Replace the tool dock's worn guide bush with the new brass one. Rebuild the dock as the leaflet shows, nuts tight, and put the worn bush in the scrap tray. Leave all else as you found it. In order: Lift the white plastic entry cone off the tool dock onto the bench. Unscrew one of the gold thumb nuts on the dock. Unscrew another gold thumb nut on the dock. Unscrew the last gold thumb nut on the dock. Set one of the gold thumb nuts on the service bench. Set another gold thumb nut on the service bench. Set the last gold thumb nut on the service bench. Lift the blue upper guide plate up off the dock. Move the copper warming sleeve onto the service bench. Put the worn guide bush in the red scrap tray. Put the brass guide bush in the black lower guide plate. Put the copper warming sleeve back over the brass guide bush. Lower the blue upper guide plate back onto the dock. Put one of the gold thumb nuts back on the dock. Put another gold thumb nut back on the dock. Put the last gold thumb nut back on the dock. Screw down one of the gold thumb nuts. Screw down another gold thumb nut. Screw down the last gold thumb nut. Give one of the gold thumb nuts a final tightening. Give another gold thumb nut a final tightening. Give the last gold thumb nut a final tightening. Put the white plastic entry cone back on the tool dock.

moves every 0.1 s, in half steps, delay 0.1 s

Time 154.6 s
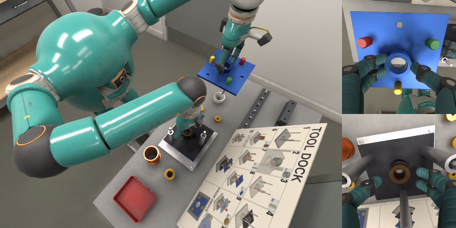C562 R507633301500600499568500574054t500464645i512535646m488535647e441567266 L537592341500600500439500420034t500526644i512474647m488475646e529559411

R498516500t500515497i500488498m500488498
R498506500t500505500i500496500m500496500
Rt500516496i500487497m500486497
Rt500493502i500504501m500504501 Lt500463482i500534484
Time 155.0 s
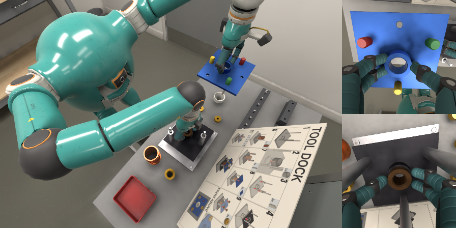C562 R507635301500600500568500574037t500473644i512527646m488527646e441568266 L537592341500600500439500420034t500526644i512474647m488475646e529559411

Rt500497502i500499501m500498501
Rt500503500i500497500m500498500
Rt500521494i500485497m500484496
Rt500533485i500475491m500475491
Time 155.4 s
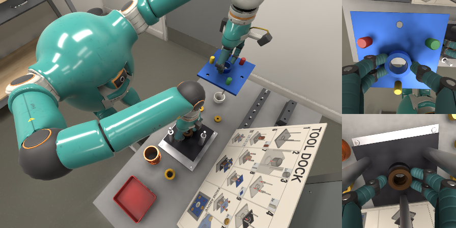C562 R507635301500600500568500574033t500474645i512525646m488524646e441568266 L537592341500600500439500420034t500526644i512475646m488475646e529559411

R500496500t500530486i500476491m500477491
R500482500t500531485i500473490m500474490e498488504
R500464502i500473489m500473489e494478506
R500440502t500531484i500472489e492470508
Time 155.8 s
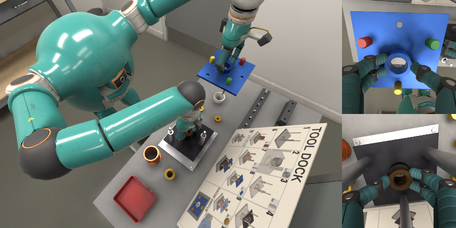C562 R507633301500600500568500574027t500478644i512523646m488522646e441566266 L537592341500600500439500420034t500526644i512475646m488475646e529559411

R498420500e490464510
R498404498e493460516
R494400494500502500500e489458516
R479408481500510500500
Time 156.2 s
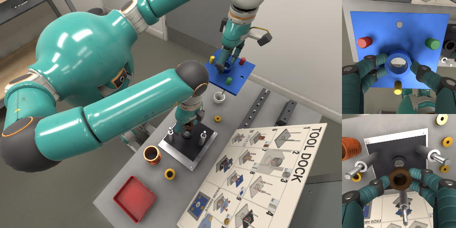C562 R507615301500600500568500573027t500478644i512523646m488522646e438557269 L537592341500600500439500420034t500526644i512475646m488475646e529559411

R462424460502518500500
R445458438502524500500
R433484425500528500500e428490451
R429496421500532502500e422494451
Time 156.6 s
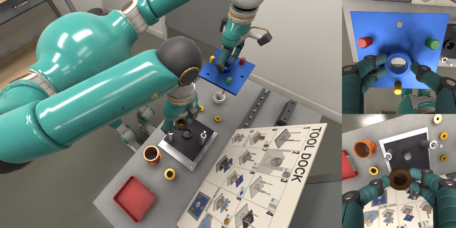C562 R497602290501600500578499562027t500478644i512523646m488522646e426553261 L537592341500600499439499420034t500526644i512475646m488475646e529559411

R429498421500534502500e420500455
R428500419500532502500e418506459
R426500417500532502500e418510463
R426500419500532500500e419510469
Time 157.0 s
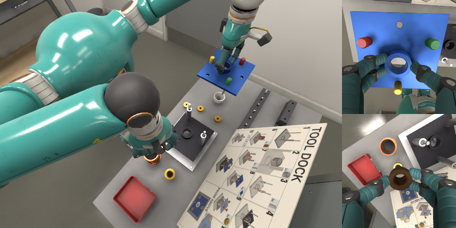C562 R482602272500600500591500541027t500478644i512523646m488522646e408554252 L537592341500600500439499420034t500526644i512475646m488475646e529559411

R429500421500532500500e421512475
R429500421500532502500e425516479
R431506423500532502500e429518483
R441532432498528500500e437524485
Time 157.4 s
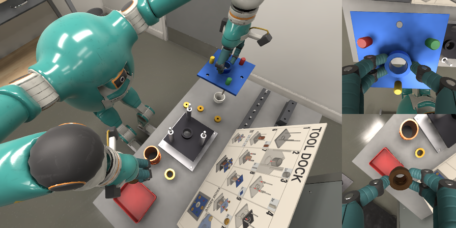C562 R466602255500600501598500517027t500478644i512523646m488522646e390557247 L537592341500600499439499420034t500526644i512475646m488475646e529559411

R452558446498522500500e447528486
R473582469500512500500e467530487
R492598490e487528489
R500606498e500526490
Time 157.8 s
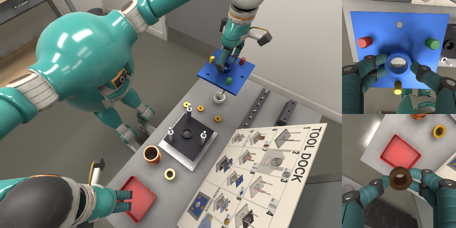C562 R457617245500600500600500504027t500478644i512523646m488522646e382564244 L537592341500600499439500420034t500526644i512475646m488475646e529559411

R502602500
R500582500500500500500
R500556500
R498530500
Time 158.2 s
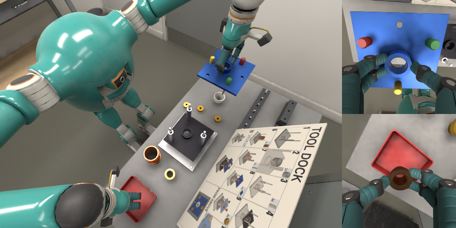C562 R457637245500600500600500504027t500478644i512523646m488522646e383569242 L537592341500600500439500420034t500526644i512475646m488475646e529559411

hold
R500498500
hold
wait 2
R502510506
